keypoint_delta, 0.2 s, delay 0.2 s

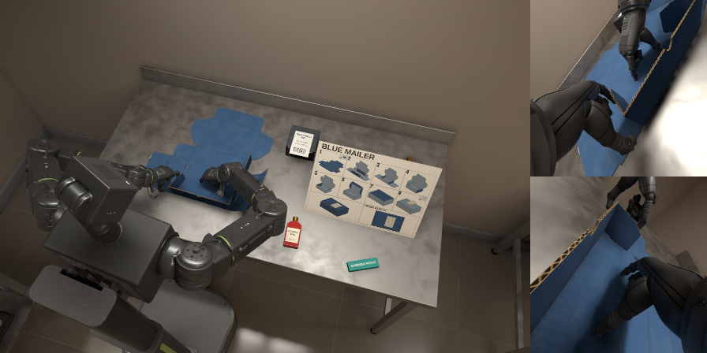R -214 1434 782, -1 100 1, -89 -1 46, 63, tips 13 -13 102, 13 89 104, 5 36 62, -8 34 55, -18 33 50. L -367 1392 771, 4 100 5, -67 6 -74, 43, tips 13 -1 101, 12 -76 100, 5 -37 63, -9 -33 55, -18 -33 50. Base. Camera 1444, 0 87 50, 100 0 0

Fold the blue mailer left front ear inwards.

R501514499488498505515500491t501515504i501487503m500500500l500500499 L518498492506500503490503490t500492490i500507491m500499500r500500501l500500500 B500500500
